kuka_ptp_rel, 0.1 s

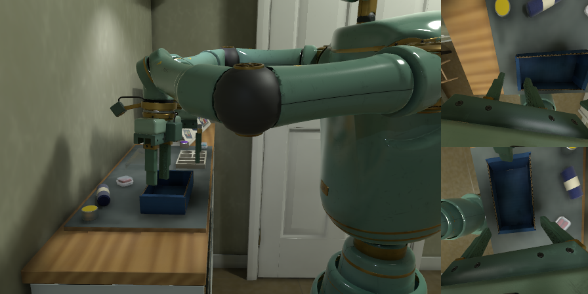R joints 102 21 -95 89 -109 86 -52, 528 -20 91, 1 24 -97, 100 7 2, 104. L joints 96 26 -84 90 123 -121 85, 543 128 97, 3 9 -100, -34 -94 -9, 41. Torso joints 254. Base. Camera 424 818 349, -1 -96 -26, -100 1 1

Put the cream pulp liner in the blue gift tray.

L: GRIP(38.2)
